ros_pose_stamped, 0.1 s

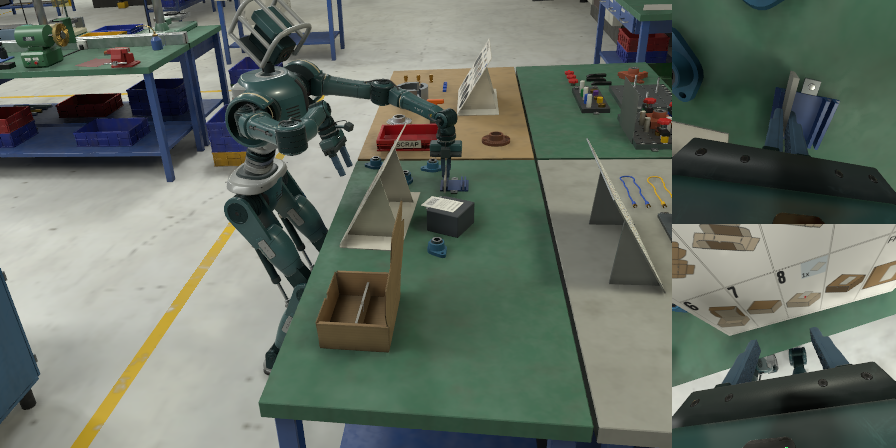R 328 -133 159, 35 0 -94, 2 -100 0, 70. L 618 129 44, -1 0 -100, 99 12 -1, 5. Base. Camera 1015 -2013 986, -33 83 -46, 94 33 -8
right_pose: {position: {x: 0.3275, y: -0.1327, z: 0.1588}, orientation: {x: -0.984, y: -0.011, z: -0.177, w: 0.000}}
right_gripper: {position: 0.0702}
left_pose: {position: {x: 0.6180, y: 0.1290, z: 0.0438}, orientation: {x: -0.662, y: -0.750, z: 0.003, w: 0.003}}
left_gripper: {position: 0.0049}
base: {forward: 0.0000, left: 0.0000, turn_left: 0.000}

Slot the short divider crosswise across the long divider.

right_pose: {position: {x: 0.3303, y: -0.1311, z: 0.1588}, orientation: {x: -0.985, y: -0.002, z: -0.174, w: 0.002}}
left_pose: {position: {x: 0.6185, y: 0.1297, z: 0.0488}, orientation: {x: -0.664, y: -0.748, z: -0.001, w: 0.000}}
left_gripper: {position: 0.0000}
base: {forward: 0.0001, left: -0.0001, turn_left: 0.000}
